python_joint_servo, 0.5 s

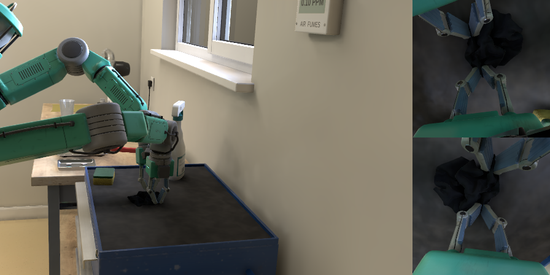R joints 103 2 68 67 -66 -72 -39, 576 14 974, -1 9 -100, 99 13 0, 3. L joints 123 10 36 87 -30 -43 -51, 566 92 978, 2 -27 -96, -100 -8 0, 4. Torso joints 341. Base. Camera 300 -1352 1506, 28 93 -23, 96 -28 6
right.servo_j([1.802, 0.042, 1.180, 1.164, -1.144, -1.251, -0.684])
right.gripper.move(0.003)
left.servo_j([2.153, 0.174, 0.627, 1.514, -0.518, -0.742, -0.892])
left.gripper.move(0.004)
torso.move(0.341)
base.move(0.000, 0.000, 0.000)

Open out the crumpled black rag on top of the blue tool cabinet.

right.servo_j([1.893, 0.240, 1.243, 1.420, -1.102, -1.229, -0.586])
right.gripper.move(0.000)
left.servo_j([2.280, 0.109, 0.645, 1.549, -0.479, -0.859, -0.812])
left.gripper.move(0.006)
torso.move(0.343)
